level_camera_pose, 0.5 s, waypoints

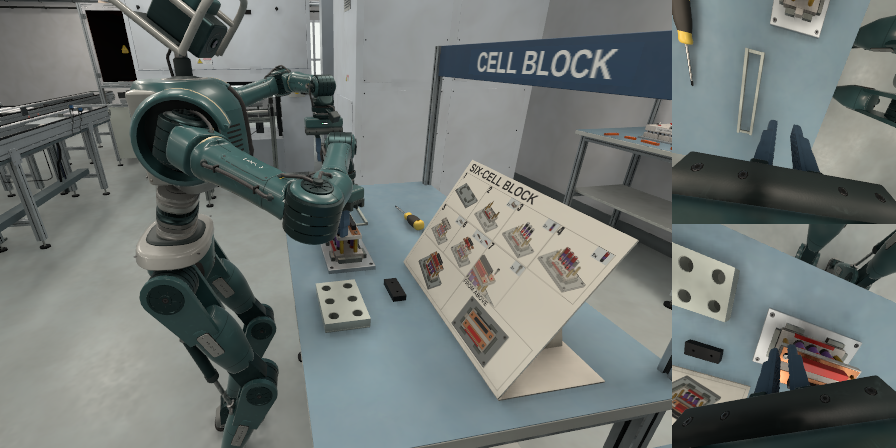R 9 388 807, 0 100 0, -69 0 72, 12. L -39 283 1121, 0 100 0, -98 0 -18, 20. Base. Camera 484, 0 42 91, 100 1 0
R502597452500600500431500572012 L490571530500600500402500482020 B500500500

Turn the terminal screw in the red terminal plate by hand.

R503597451500600500408500538000
